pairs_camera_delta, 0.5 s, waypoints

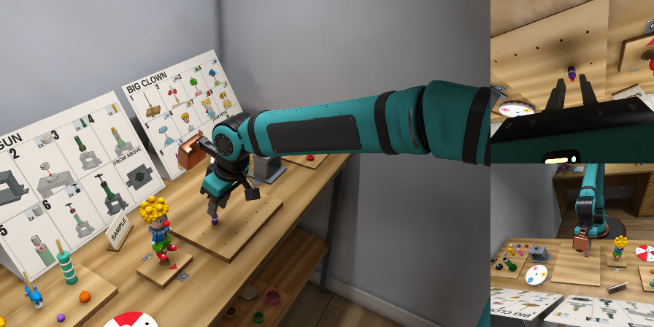R -67 104 931, -24 71 67, -59 44 -68, 28. Camera 645, -1 -84 -54

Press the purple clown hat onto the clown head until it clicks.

position x=-6 y=+18 z=+17 rotation rx=+0.2 ry=-0.1 rz=-0.2
